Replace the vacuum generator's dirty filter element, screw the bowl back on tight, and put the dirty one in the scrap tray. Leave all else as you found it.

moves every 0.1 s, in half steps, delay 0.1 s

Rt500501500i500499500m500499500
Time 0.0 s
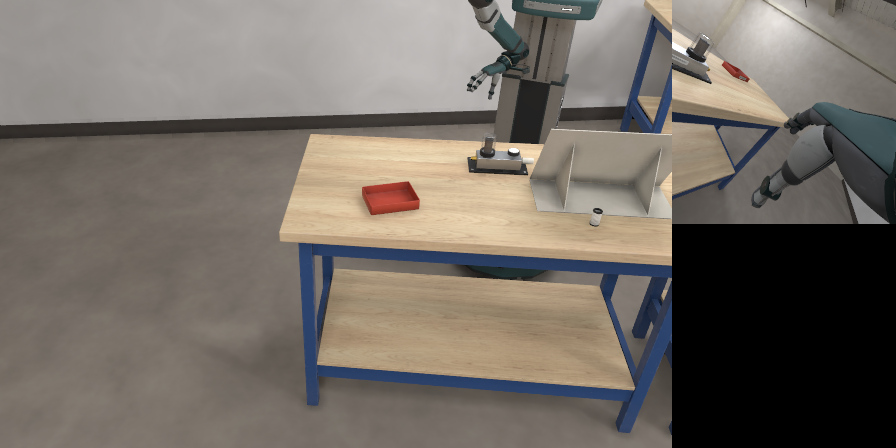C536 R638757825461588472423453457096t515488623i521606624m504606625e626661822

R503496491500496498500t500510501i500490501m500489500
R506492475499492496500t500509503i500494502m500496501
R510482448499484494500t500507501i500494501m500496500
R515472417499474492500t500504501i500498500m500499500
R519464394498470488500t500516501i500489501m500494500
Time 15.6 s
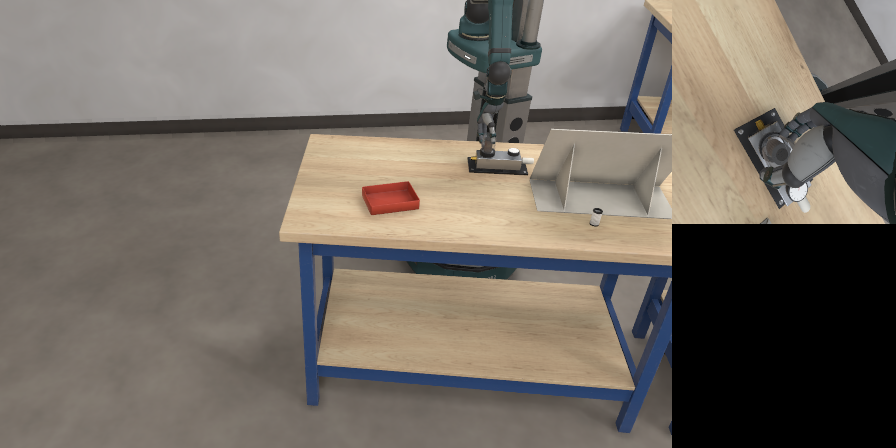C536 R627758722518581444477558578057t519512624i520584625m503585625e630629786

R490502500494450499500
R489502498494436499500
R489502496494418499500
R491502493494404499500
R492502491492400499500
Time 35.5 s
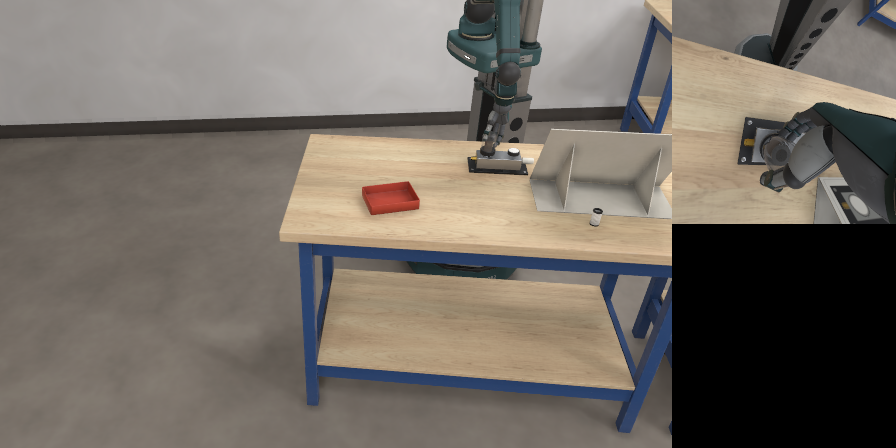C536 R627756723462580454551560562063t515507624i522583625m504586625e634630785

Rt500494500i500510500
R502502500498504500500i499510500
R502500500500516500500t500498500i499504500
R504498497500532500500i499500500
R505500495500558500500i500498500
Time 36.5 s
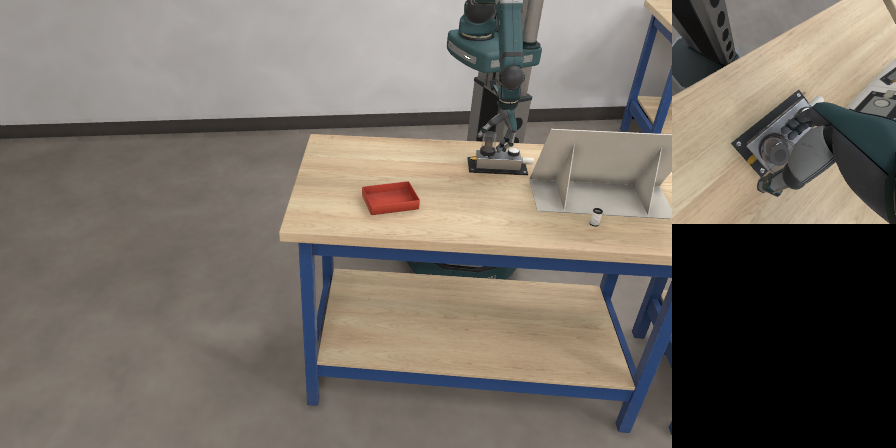C536 R627757722440580509579560488075t515502624i521592625m504591625e634636781

R496500490500610500500
R492500491500612500500
R491500491500612500500
R489500494498614500500
R487500496498612500500
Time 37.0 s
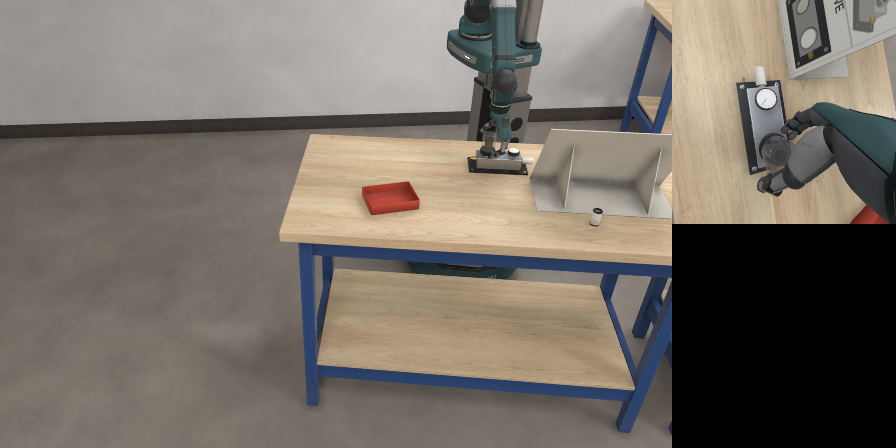C536 R627757721478580556529560426075t515502624i521592625m504591625e629639779

R488498498500612500500
R488500502500612500500
R488500504498612500500
R491500506498610500500
R491498508500610500500
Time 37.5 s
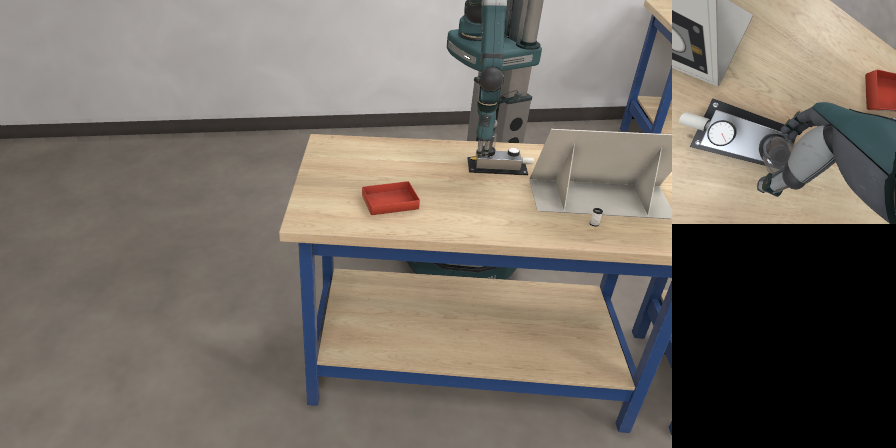C536 R626757721538580546449560438075t515502624i521592625m504591625e625636781

R493500509500608500500
R494500511500608500500
R496500513500606500500
R500498512500604500500
R502500512502602500500
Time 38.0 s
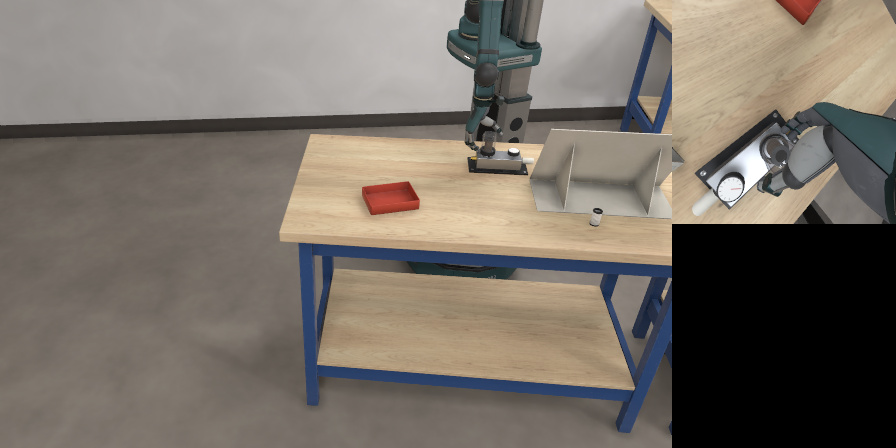C536 R626757722560580492421560510075t515502624i521592625m504591625e625631785

R504500510500600500500
R506500509500600500500
R508500509500598500500
R507500507502594500500
R507500507502588500500
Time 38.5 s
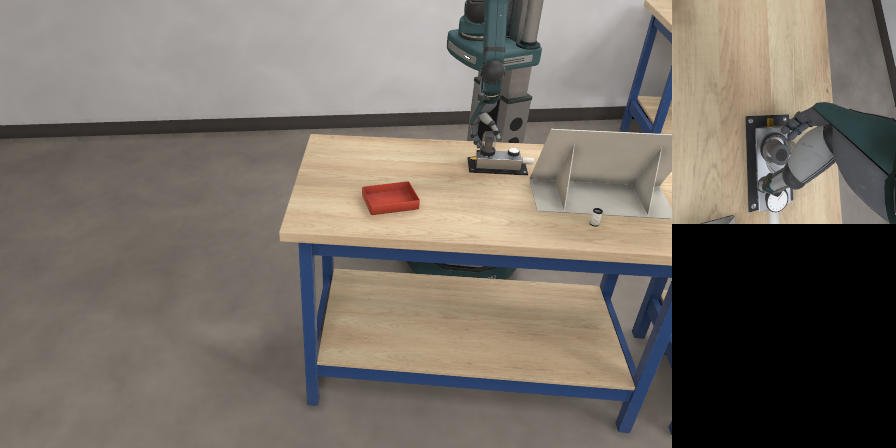C536 R626757723530580448461560570075t515502624i521592625m504591625e628628787

R507500503500566500500
R504500501500542500500
R502500500500520500500
R500500500
hold
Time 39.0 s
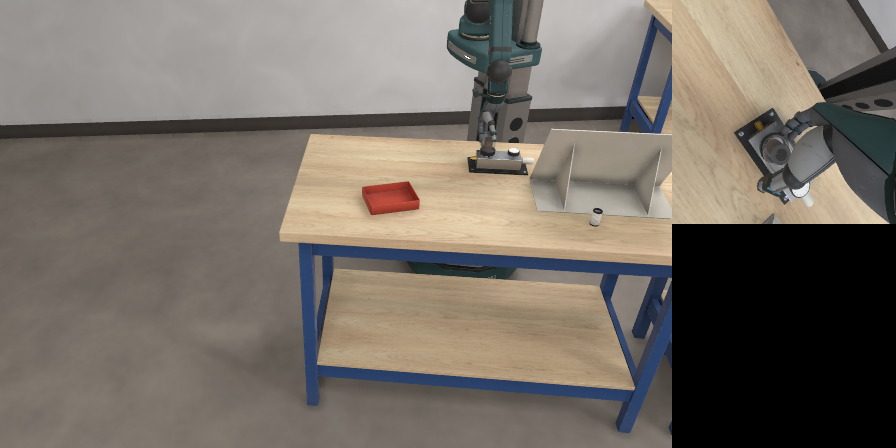C536 R626757723509580440487560579075t515502624i521592625m504591625e630628787

hold
Rt500505500i500494500m500495500
hold
Ri500495500m500495500
R500500500500502500500t500504500i500499500m500495500
Rt500504500m500495500
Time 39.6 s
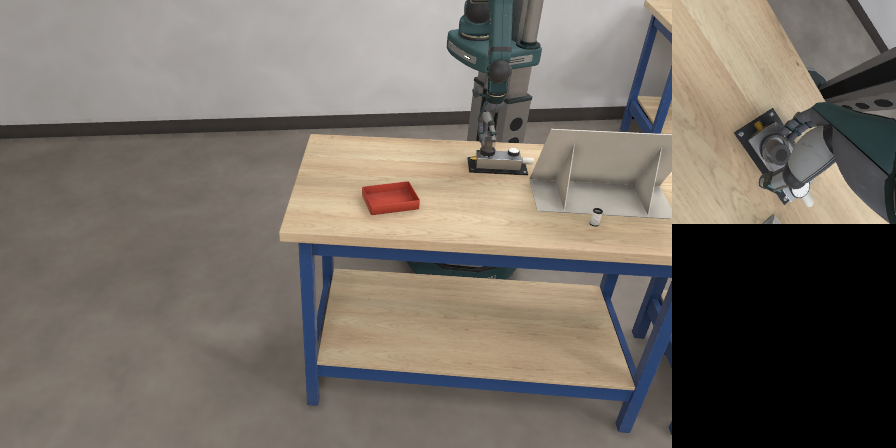C536 R626757723509580441488560579065t515506624i521587625m504586625e630628787

R500500500500498500500t500502500i500498500m500499500
R498500498500486500500t500506500i500494500m500498500
R496500499500472500500t500511500i500491500m500496500
R493500497500450500500t500513500i500491500m500495500
R491500495498430500500t500514499i500490499m500493499
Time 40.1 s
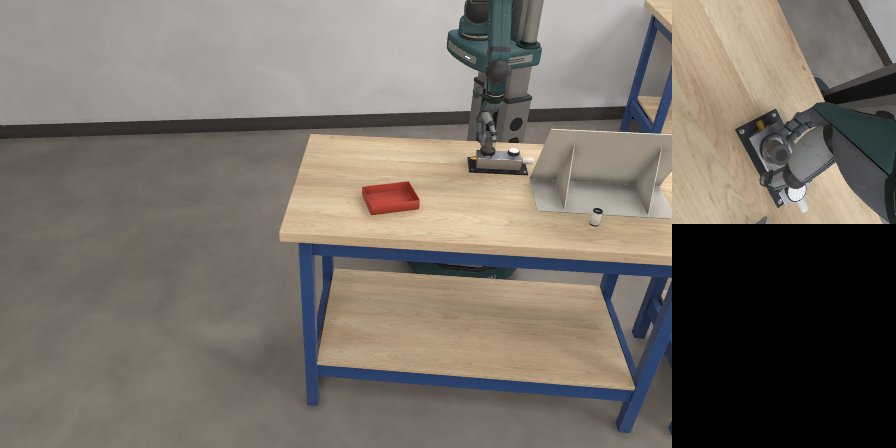C536 R626757723522580445471560575062t515509625i521585625m504586625e629628786

R491500495496416501500i499491500
R493502493496410501500i500493500m501492499
R495502493492408503500
R497502492486408504500
R499500492483408507500
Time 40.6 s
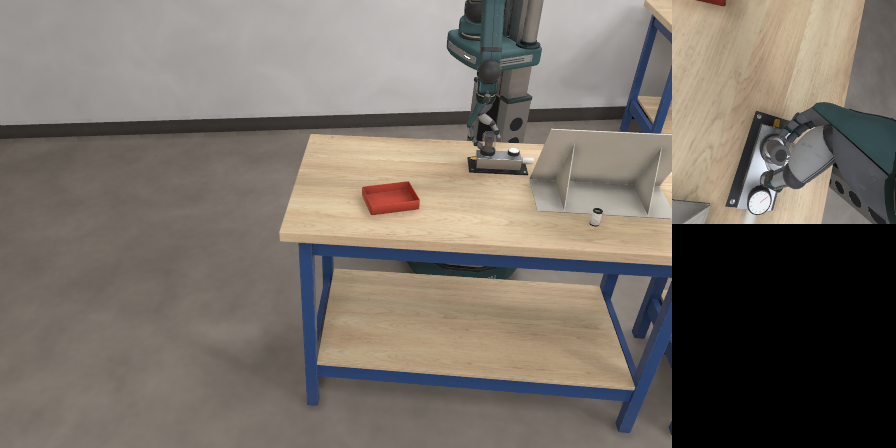C536 R625756722556579475425561526061t515508624i522582625m503585625e625629786

R501498492481408509500
R503498491482408513500
R505496491482408515500i499497500
R507496493483406519500
R509498492485406523500t500514499i499498500m500498500
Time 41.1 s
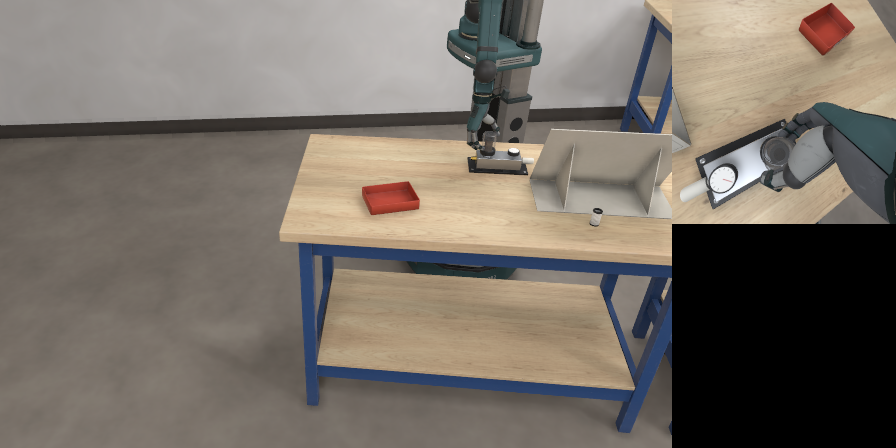C536 R625756722550586513429549448053t516511624i521579625m504580625e624628787

R511498494488408524500t500516499i500493499m500496500
R511498494492410524500t499514499i500492499m500496500
R511498494496416523500t499513499i500491499m500495500
R512500496500422522500t499513499i500491499
R512500498500424522500i500490499m500496500
